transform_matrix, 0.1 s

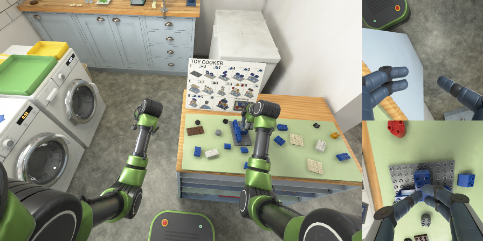R 600 -282 90, 0 0 -100, -99 -12 0, 1, tips 0 -9 145, 12 8 146, -12 10 146. L 542 226 75, 0 0 -100, 49 87 0, 44, tips 0 31 129, 12 -30 130, -12 -30 131. Base. Camera 105 6 826, 56 5 -83, 9 -100 0
right matrix: 0.124 -0.992 -0.002 0.600 -0.992 -0.124 0.001 -0.282 -0.002 0.002 -1.000 0.090; gripper: 0.001; thumb: 0.000 -0.009 0.145; index: 0.012 0.008 0.146; middle: -0.012 0.010 0.146
left matrix: -0.872 0.489 -0.001 0.542 0.489 0.872 -0.004 0.226 -0.001 -0.004 -1.000 0.075; gripper: 0.044; thumb: 0.000 0.031 0.129; index: 0.012 -0.030 0.130; middle: -0.012 -0.030 0.131
base: 0.000 0.000 0.000

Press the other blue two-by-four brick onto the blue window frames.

right matrix: 0.124 -0.992 -0.001 0.601 -0.992 -0.124 0.002 -0.287 -0.002 0.001 -1.000 0.086; gripper: 0.003; thumb: 0.000 -0.010 0.146; index: 0.012 0.009 0.147; middle: -0.012 0.009 0.147
left matrix: -0.872 0.489 -0.001 0.543 0.489 0.872 -0.004 0.226 -0.001 -0.004 -1.000 0.075; middle: -0.012 -0.030 0.130
